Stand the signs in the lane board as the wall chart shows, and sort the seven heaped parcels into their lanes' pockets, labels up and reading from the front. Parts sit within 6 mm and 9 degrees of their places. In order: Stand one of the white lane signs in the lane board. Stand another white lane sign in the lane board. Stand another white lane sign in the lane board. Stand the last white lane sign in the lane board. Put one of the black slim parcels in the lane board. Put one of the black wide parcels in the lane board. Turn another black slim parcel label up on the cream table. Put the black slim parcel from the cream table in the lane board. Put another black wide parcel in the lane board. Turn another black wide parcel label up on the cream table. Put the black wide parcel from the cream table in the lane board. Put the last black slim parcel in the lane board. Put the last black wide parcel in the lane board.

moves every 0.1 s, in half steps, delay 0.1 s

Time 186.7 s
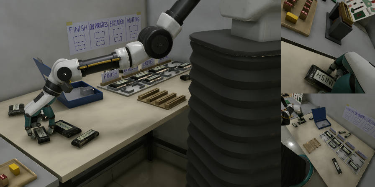C522 R419612457500600499412500452025t515519624i515574626m506544575r490540566l479539559e515543480

Rt500504500i500495500
Rt500504500i500499500
Rt501506499i501492499m500500499r500500499
Rt501514497i502484496m500500497r500500497l500500498
Rt502520494i503477493l500500497
Ri502479493m500500497r500500497
Rt502522494i503478493m500500497r500500497l501500497
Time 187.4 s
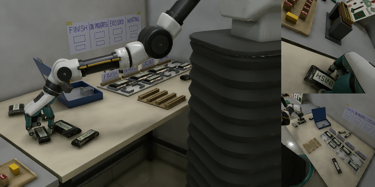C522 R419612457500600499412500452019t515523624i516570625m506544572r490540564l479539558e515543480

Ri503479494m500500497r500500497
Rm500500497r500500497l501501498
Rm500500497r500500497l500500498
R502490499
R502480499m500500497r500501497l500500498
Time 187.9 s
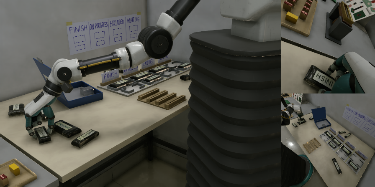C522 R419612457500600499412500452019t515522624i516569625m506544567r491540560l479540554e515543480

R502464499
R504448501
R514444510500494500500m500501498r499501499l500501499
R529452527500484500500
R545470545499472498500
